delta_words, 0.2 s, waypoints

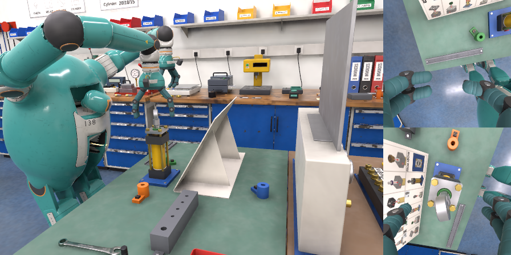R -143 203 951, -1 100 0, -100 -1 6, 110, tips 0 -65 146, 12 63 147, -12 63 147. L -113 151 1236, 0 100 0, -56 0 -83, 41, tips 0 30 129, 12 -28 130, -12 -28 130. Base. Camera 457, -1 26 96, 100 4 0

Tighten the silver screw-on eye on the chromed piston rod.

R right 5 away 2 tipaway 0 close 1t500500500i500500500m500500500 L right 0 tipaway 0 open 1t500500500i500500501m500500501 B500500500
